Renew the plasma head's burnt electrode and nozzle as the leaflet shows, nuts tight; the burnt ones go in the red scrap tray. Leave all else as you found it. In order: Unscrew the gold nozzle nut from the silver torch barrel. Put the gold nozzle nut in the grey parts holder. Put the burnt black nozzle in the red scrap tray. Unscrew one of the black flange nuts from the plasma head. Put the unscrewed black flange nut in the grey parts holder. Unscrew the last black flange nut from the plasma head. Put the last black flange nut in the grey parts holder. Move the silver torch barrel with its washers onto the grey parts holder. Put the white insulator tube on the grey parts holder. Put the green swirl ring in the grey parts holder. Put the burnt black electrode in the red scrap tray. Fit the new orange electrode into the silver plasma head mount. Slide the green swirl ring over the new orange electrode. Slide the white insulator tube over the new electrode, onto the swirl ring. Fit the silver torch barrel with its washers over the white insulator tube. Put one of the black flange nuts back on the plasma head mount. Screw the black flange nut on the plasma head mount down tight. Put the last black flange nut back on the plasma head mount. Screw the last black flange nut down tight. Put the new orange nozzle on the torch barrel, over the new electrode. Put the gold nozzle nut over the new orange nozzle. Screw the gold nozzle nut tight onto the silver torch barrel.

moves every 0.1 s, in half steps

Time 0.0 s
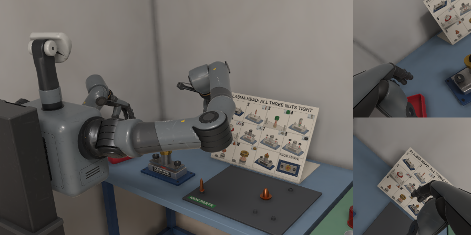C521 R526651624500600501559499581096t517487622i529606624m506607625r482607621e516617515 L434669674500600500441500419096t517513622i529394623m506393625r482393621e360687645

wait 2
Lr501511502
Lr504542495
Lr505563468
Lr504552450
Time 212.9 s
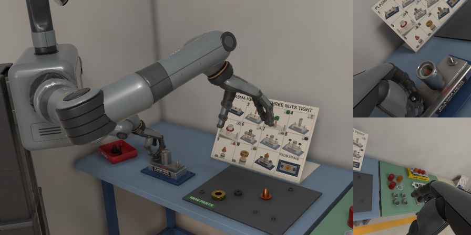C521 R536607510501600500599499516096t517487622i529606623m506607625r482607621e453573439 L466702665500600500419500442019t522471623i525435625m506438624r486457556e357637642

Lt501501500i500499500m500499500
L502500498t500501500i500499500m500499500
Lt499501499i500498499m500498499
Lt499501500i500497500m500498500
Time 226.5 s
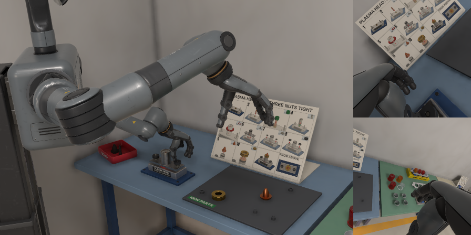C521 R536607510501600500599499516096t517487622i529606623m506607625r482607621e453573439 L494700654500600501423500436047t512487623i526424624m506424625r487460567e390635664

L522498483500474498500t507492500
L516500472500474500500t509496500
R501500494 L504502468500482500500t508502501
L492502471t505506501
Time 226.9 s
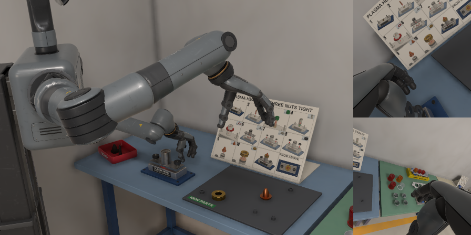C521 R536607509501600500599499516096t517487622i529606623m506607625r482607621e453573439 L498700650500600500435500424036t520476623i526424624m506424625r487460567e395641658

R498498502 L482500480t501506501
L475502489t499507501
L474502501t497504500e481492508
L472502511t495504500
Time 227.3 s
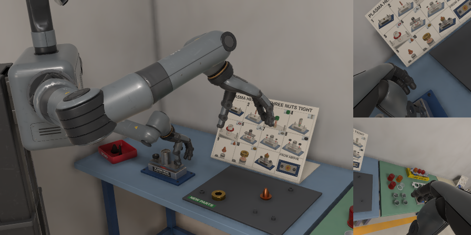C521 R536607509501600500599499516096t517487622i529606623m506607625r482607621e453573439 L494700647501600501435501424042t524482624i526424624m506424625r487460567e392641658

R500500500 L475500519t493503500
L480500528t492500500
L494500533t492496499
L506500533t494493499
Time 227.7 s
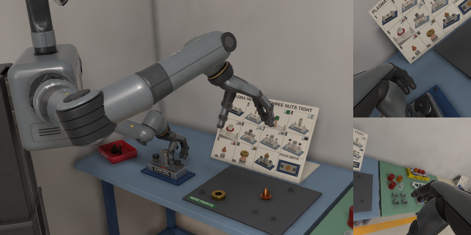C521 R536607509501600501599499516096t517487622i529606623m506607625r482607621e453573439 L490700651500600501435501424049t516489624i526424624m506424625r487460567e388638660

L519500525t497492499
R502502498 L527500513t500492500
L528500500t502495500
L528498489t504495500
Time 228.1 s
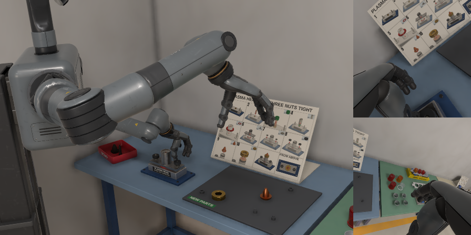C521 R536607510501600500599499516096t517487622i529606623m506607625r482607621e453573439 L494700655500600501435501424042t510482623i526424624m506424625r487460567e391639660

R498500498 L525498481t506497500
R500500498 L518502472t507501501
L506502468t507505501e511506493
L492502471t505507501
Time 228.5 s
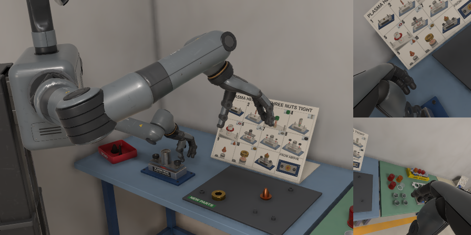C521 R536607510501600500599499516096t517487622i529606623m506607625r482607621e453573439 L498700650500600501435501424034t517474623i526424624m506424625r487460567e395640659

L481502477t503510501
R498500502 L473502487t500511501
L470502498t498508501
L471502508t496507501
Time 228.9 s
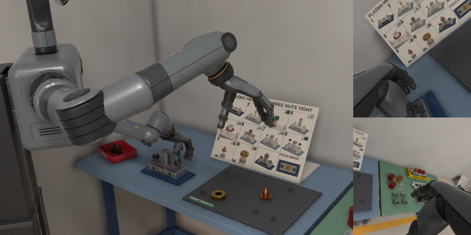C521 R536607509501600501599499516096t517487622i529606623m506607625r482607621e453573439 L494700647501600501435501424043t523483624i526424624m506424625r487460567e392640658

L476502517t494505500
R500498504 L483500526t493501500
L492500531t493497500
R500500500 L506500529t495494500
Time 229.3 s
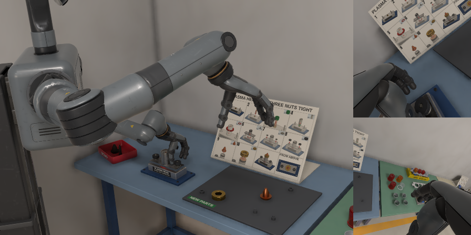C521 R536607510501600501599499516096t517487622i529606623m506607625r482607621e454573439 L490700651500600501435501424051t516491624i526424624m506424625r487460567e388638660

L517500524t498491500
L524500515t501492499
L528498503t503491499
L529498492t505491499
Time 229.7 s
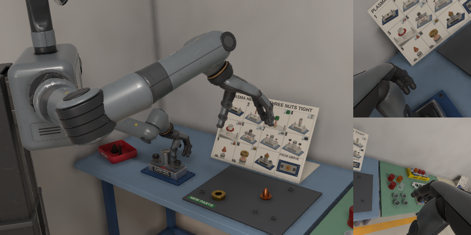C521 R536607510501600500599499516096t517487622i529606623m506607625r482607621e453573439 L494700655500600501435501424044t510484623i526424624m506424625r487460567e391638660

R500500498 L527500479t507494500
L518502470t507499501e523510493
L506502467t506503501
L494502471t504506501
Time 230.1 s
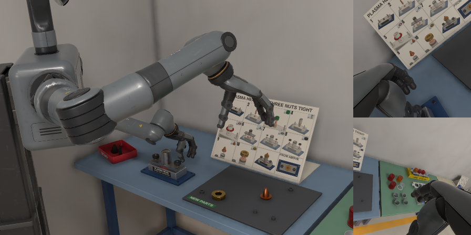C521 R536607509501600500599499516096t517487622i529606623m506607625r482607621e453573439 L498700650500600501435501424034t518474622i526424624m506424625r487460567e396640659

L483502478t502509501
R500498502 L473502487t500508501
L470502498t498508501
R498500502 L471502508t496508501
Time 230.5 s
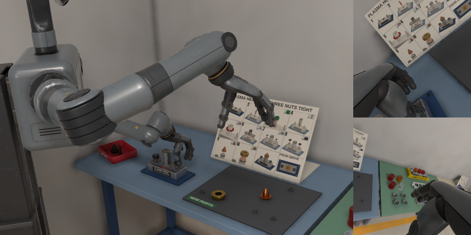C521 R536607509501600501599499516096t517487622i529606623m506607625r482607621e453573439 L494700646501600500435501424041t523481624i526424624m506424625r487460567e392641658

R498500504 L473502521t494506500
L480502530t493502500
R500498504 L492502531t493498500
L504500529t495494500
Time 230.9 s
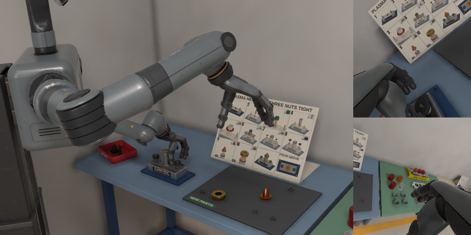C521 R536607510501600501599499516096t517487622i529606623m506607625r482607621e453573439 L490700651500600501435501424051t517491624i526424624m506424625r487460567e388638660

R502500500 L517500522t497492500
L526498515t499491500
L530498504t502491499e526502503
R500502498 L529498492t505491499
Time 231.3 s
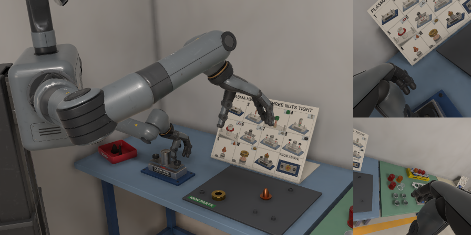C521 R536607510501600500599499516096t517487622i529606623m506607625r482607621e454573439 L494701655500600501435501424045t509485623i526424624m506424625r487460567e391638661

R500500496 L527498479t508493500
L520500470t508498501
L506502468t507503501
L494502469t505507501
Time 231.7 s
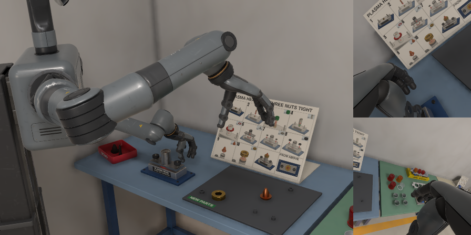C521 R536607509501600500599499516096t517487622i529606623m506607625r482607621e453573439 L498700650500600501435501424034t518474623i526424624m506424625r487460567e395640659

R498500500 L484500470t502508501
R498500504 L473502470t499508501
L464502483t498505500
L458502499t497502500
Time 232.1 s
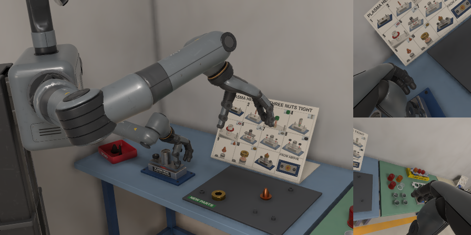C521 R536607509501600500599499516096t517487622i529606623m506607625r482607621e453573439 L493701644500600501435501424043t519483624i526424624m506424625r487460567e392641657

L471500504t497500500
hold
hold
hold
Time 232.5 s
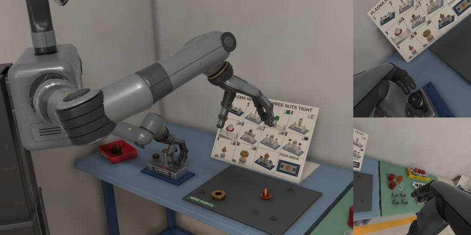C521 R536607509501600500599499516096t517487622i529606623m506607625r482607621e453573439 L489701645501600501435501424043t517483624i526424624m506424625r487460567e388640658

hold
L497500522e498486514
L497498540
L505500541
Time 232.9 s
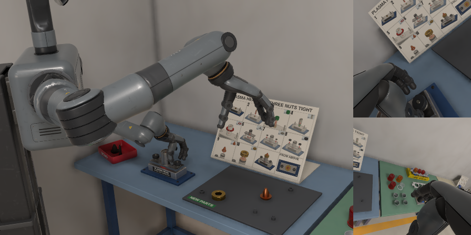C521 R536607509501600501599499516096t517487622i529606623m506607625r482607621e453573439 L489700649500600501435501424044t517484624i526424624m506424625r487460566e388638660

L516504534
L525502525t501497500
L528500516t502494500
L532500502t504492500
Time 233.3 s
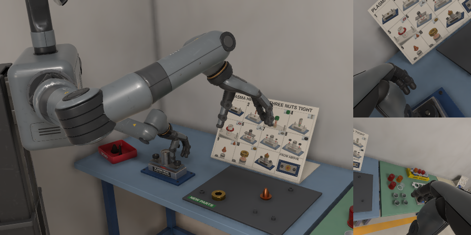C521 R536607510501600500599499516096t517487622i529606623m506607625r482607621e453573439 L492701655500600501435501424047t513487624i526424624m506424625r487460567e390638661

L532500490t506492500
R502500496 L527500477t508494500
L518500468500500500500t507500500
L506502467t505504500
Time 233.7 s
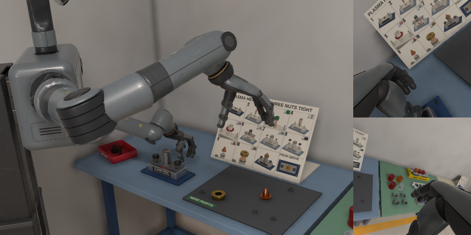C521 R536607510501600500599499516096t517487622i529606623m506607625r482607621e453573439 L498700652500600501435501424035t519475623i526424624m506424625r487460567e395640659

L494502471t502507500
R498498502 L482500482t500507501
L475502489t498507501
L472500498t497505501e479492507
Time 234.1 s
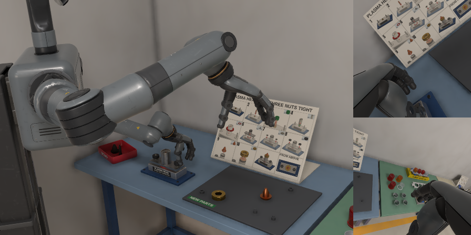C521 R536607509501600500599499516096t517487622i529606623m506607625r482607621e453573439 L495701647500600501435501424040t522480623i526424624m506424625r487460567e394641658

L471500506t495505500e476488511
R498500502 L475502519t493504500e478486511
L482500528t492500500e482486512
L494500533t493497500e491488511
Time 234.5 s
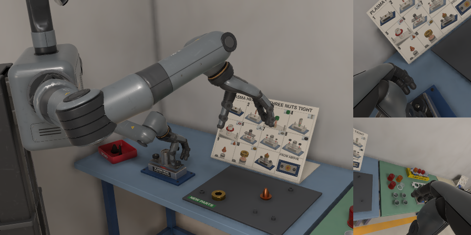C521 R536607509501600501599499516096t517487622i529606623m506607625r482607621e453573439 L491701649500600501435501424049t518490624i526424624m506424625r487460567e389639660

L504500533t495494499e499490510
L517502524t498492499e511496505
L527500513t501491499e520502502
L528498502t503493500
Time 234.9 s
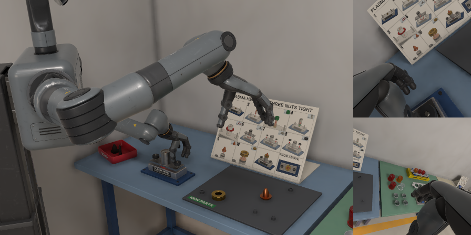C521 R536607510501600500599499516096t517487622i529606623m506607625r482607621e453573439 L493701655500600501435501424045t511485623i526424624m506424625r487460567e391637661

R500500496 L530498490t505493500
L525500479t506496501
L516502472t506500501
L504502468t506504501
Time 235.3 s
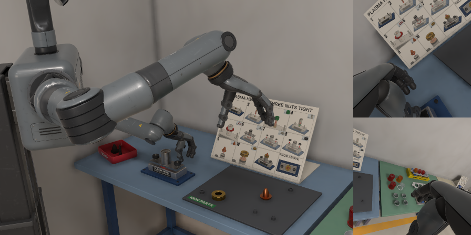C521 R536607510501600500599499516096t517487622i529606623m506607625r482607621e453573439 L498701652500600501435501424034t515474623i526424624m506424625r487460567e395640660

L494502469t504507501
L483502478t502510501
R498498502 L473502487t499510501
L470502498t498509501
